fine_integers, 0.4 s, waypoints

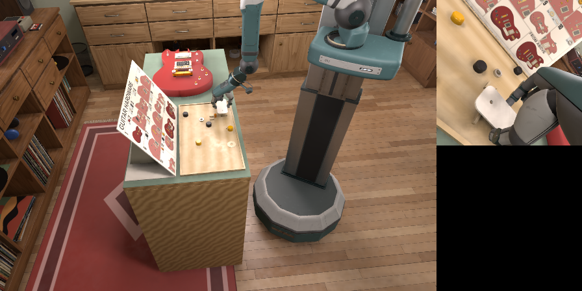R 249 -413 909, -10 -7 -99, 54 -84 0, 27, tips 15 16 124, 15 73 125, 7 44 67. Base. Camera 1167 74 1728, -61 -34 -72, -46 89 -2
24932,-41294,90944,29738,8755,-1828,2742,1503,1618,12417,1537,7315,12547,653,4406,6692,0,0,0

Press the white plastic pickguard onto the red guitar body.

14117,-51765,95638,30830,4712,-1829,1271,1578,2199,12411,1594,6741,12469,651,4405,6712,1,0,5
